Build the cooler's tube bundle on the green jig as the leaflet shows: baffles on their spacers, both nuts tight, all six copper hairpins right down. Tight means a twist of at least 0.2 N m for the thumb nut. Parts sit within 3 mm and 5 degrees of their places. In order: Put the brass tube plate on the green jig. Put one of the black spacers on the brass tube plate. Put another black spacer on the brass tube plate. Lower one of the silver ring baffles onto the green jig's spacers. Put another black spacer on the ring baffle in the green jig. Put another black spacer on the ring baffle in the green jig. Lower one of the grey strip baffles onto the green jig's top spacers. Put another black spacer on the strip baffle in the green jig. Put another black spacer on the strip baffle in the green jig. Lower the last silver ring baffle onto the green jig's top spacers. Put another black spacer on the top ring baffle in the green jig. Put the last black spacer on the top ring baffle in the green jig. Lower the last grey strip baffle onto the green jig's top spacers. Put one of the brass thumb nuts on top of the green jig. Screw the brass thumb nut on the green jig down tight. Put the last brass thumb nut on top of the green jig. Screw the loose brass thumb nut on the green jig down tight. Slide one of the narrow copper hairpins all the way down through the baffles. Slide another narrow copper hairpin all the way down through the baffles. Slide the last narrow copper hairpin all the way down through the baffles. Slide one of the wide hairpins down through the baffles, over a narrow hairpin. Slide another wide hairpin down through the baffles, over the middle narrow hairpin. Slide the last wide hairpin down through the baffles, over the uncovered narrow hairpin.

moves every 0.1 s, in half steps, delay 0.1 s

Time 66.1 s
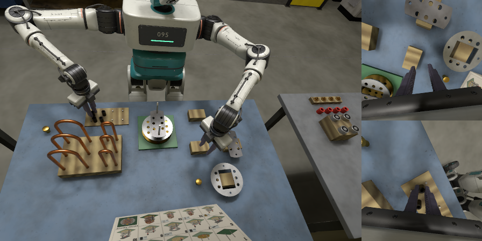C557 R418714386500600500549500587018e361630432 L560698336499600500550501413037e592620404

L600526443498558498500
L582524452498548498500
L559518464498534498500
L528508480498518498500
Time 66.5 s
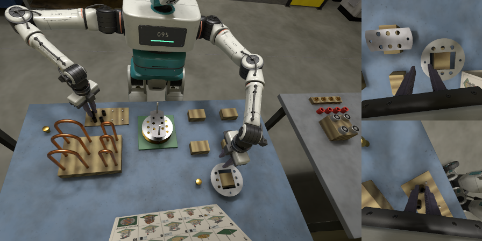C557 R418714386500600500549500587018e361630432 L579703326499600501517501401037e587628400

L507502492
hold
hold
R502472500500498500500
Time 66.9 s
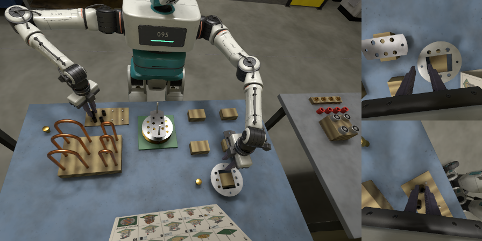C557 R418714386500600500549500587018e361630432 L579703326500600500514500401037e586629400

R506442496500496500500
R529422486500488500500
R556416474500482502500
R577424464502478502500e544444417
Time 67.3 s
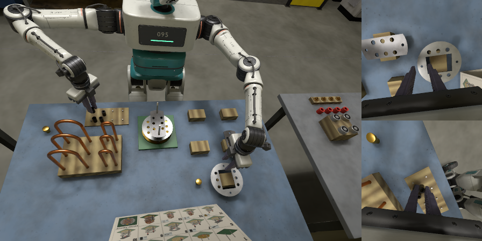C557 R425699383500600499542501591018e364625427 L579703326500600500514500401037e586629400

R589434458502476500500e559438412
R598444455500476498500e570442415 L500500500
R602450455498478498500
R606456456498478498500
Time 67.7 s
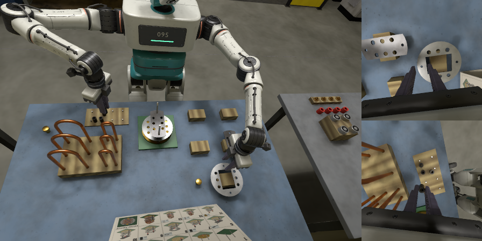C557 R445686374499600500525500597019e379612408 L579703325500600500514500401037e586629400

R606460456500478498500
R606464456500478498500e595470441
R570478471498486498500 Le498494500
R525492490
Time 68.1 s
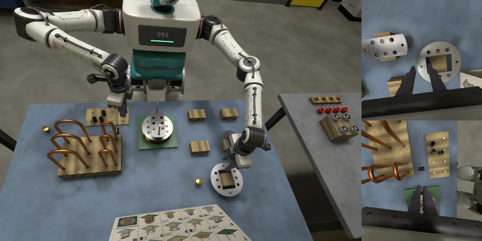C557 R466679365499600501511499599007e398606395 L580704325500600500514500401037e586628400

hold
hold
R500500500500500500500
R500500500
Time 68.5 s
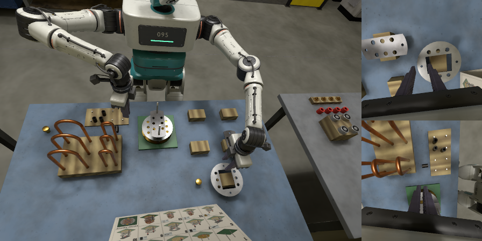C557 R466678365500600500511500599007e397606396 L579703325500600500514500401037e586628400

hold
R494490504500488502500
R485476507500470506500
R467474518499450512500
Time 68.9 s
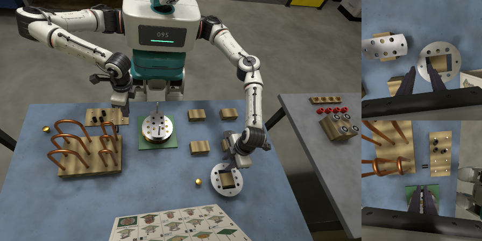C557 R464676366498600500500500600007e397605396 L579703325500600500514500401037e586628400

R446484528497432516519
R440512530495422518500e464504523
R446542524493420518500e464514519
R461562517491420517500e469526512
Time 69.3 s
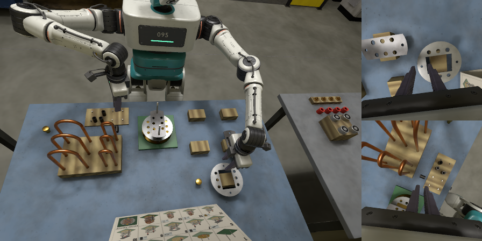C557 R453678372488599491447501585026e390607400 L579703326500600500514500401037e586628400

R473572510489420515500e471532508
R482578503487418513500e469534510
R490578499483418509500
R496578498484420505500
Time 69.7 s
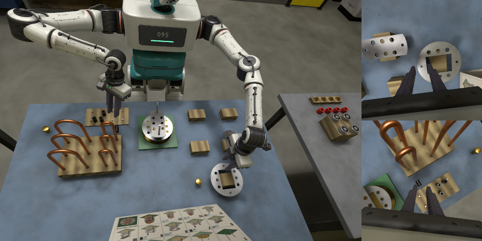C557 R448695373489596473408500538026e383615403 L579703325500600500514500401037e586628400

R502576498484422503500
R504564498484434501500
R504546498486450499500
R504528498492468499500
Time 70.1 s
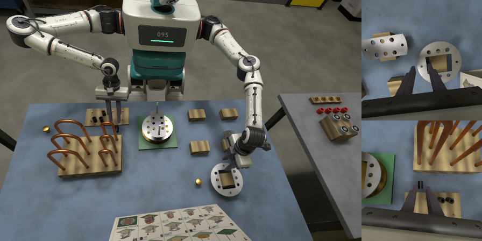C557 R449709372504592461401500489026e375624409 L579703325500600500514500401037e586628400

hold
hold
hold
R498502498
R501516492500498500500e504500494
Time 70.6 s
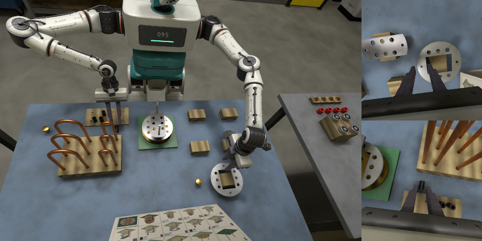C557 R449710372507591460401500484026e374626410 L579703325500600500514500401037e586628400

R503528486e507504488
R503530486500498500500e507506488
R503528488
R503524490
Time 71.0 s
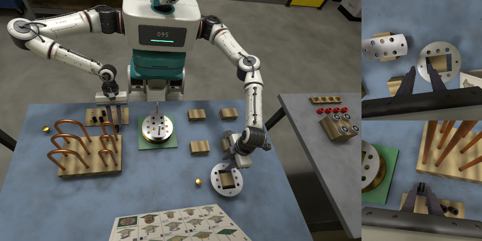C557 R450716370507591460402500482026e376627407 L579703325500600500514500401037e586628400

R501520490
R500514494
hold
hold
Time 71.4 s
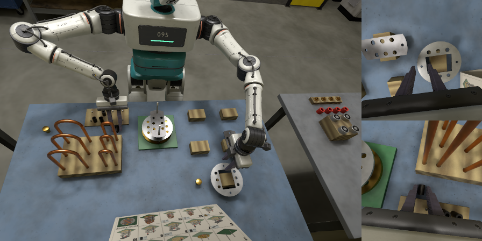C557 R450719368507591460402500482026e377628406 L579703325500600500514500401037e586628400

R500500500500500500482
hold
hold
hold
hold
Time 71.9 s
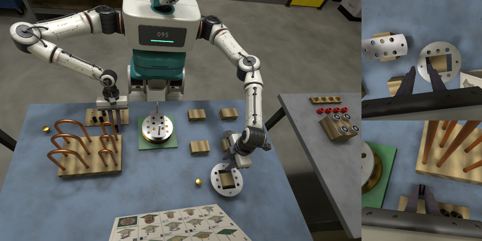C557 R450719368507591460402500482016e377628406 L579703325500600500514500401037e586628400

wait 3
R500474500502502500500
R500442498506510500500
R500418498522532502500e515468489
R506406498538556501500e534462470
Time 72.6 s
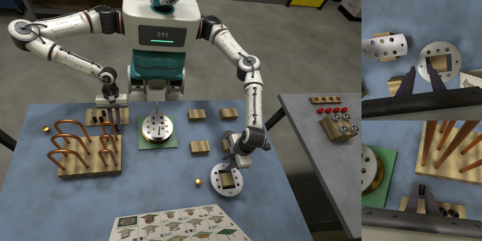C557 R450711368505593463401500488016e378624406 L579703326500600500514500401037e586628400

R514400499546568497500e545454465
R524394498549570492500e544454471
R534394497547570483500e538462479
R543398493544572477500e529474484
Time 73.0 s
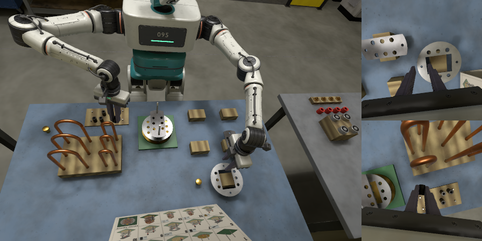C557 R453689367499600497407501538016e387614400 L580703325500600500514500401037e586628400

R551404490540572471500e519486489
R559410486537570467500e508492497
R569418483531570462500e496498504
R580428480525572458500e485502511
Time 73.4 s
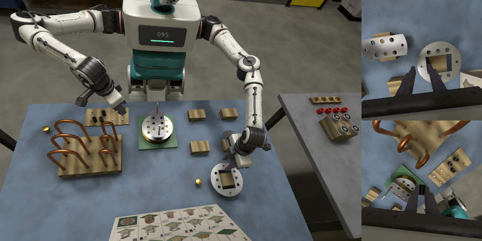C557 R465668365527594520441500580016e389612399 L579703325500600500514500401037e586628400

R588442478519572455500
R594456475513570453500
R600482471506570450500
R596504471500568452500
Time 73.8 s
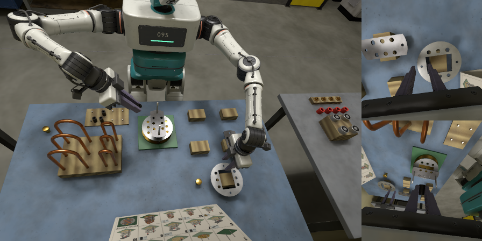C557 R485657359564576506491500600016e383616403 L579703325500600500514500401037e586628400

R565516483497550464500
R532520494496530478500
R518524497495520486500
R516526497495520488500e492510505
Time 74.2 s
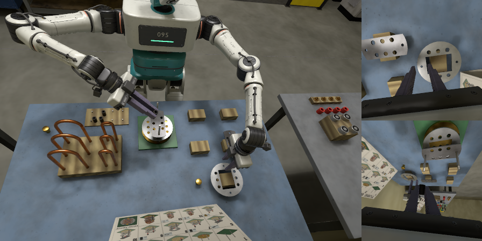C557 R497660356578559480525500597016e379619406 L579703325500600500514500401037e586628400

R516524495495520488500e498502502
R514524495495520488500e500498500
R514524499495518488500e502510496
R512526503495516488500e496538496
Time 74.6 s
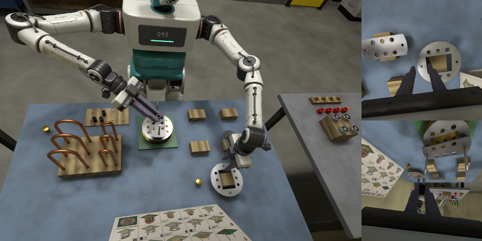C557 R501666355579551466539501592016e379620406 L579703325500600500514500401037e586628400

R508528503495518488500e490568497
R504526498495520488500e492584499 Le500500500
R500520494495518490500
R498510496496510494500
